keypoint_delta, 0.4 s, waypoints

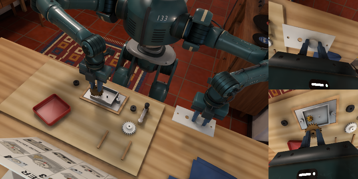R -86 629 519, 0 100 0, 92 0 -40, 21. L 316 626 388, 0 100 0, 92 0 -39, 30. Base. Camera 737, 8 77 63, 99 -11 0

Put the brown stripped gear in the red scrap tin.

R352504445518501492480501508 L500500500472500512528500488 B500500500
